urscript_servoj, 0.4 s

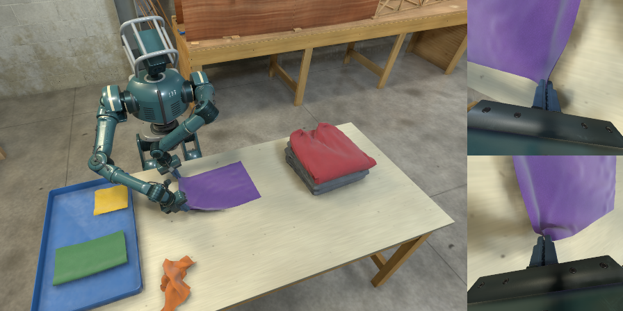R joints 68 19 -76 67 -86 70 -140, 532 -1 850, -8 50 -86, 0 86 51, 2. L joints 105 -8 -124 103 -79 71 101, 323 0 852, 4 32 -95, 0 -95 -32, 2. Torso joints 385. Base. Camera 1320 -39 1938, -68 23 -70, 32 95 0
servoj([1.1799, 0.3250, -1.3287, 1.1683, -1.5025, 1.2176, -2.4513]) # right
rq_move(249) # right
servoj([1.8344, -0.1336, -2.1634, 1.7909, -1.3732, 1.2432, 1.7696]) # left
rq_move(250) # left
set_torso([0.385])
set_base([0.000, 0.000, 0.0000])

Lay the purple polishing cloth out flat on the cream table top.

servoj([1.1680, 0.3270, -1.3342, 1.1528, -1.5052, 1.2129, -2.4718]) # right
rq_move(255) # right
servoj([1.8067, -0.1713, -2.1743, 1.7427, -1.3684, 1.2558, 1.7628]) # left
rq_move(254) # left
set_base([0.000, 0.000, 0.0002])
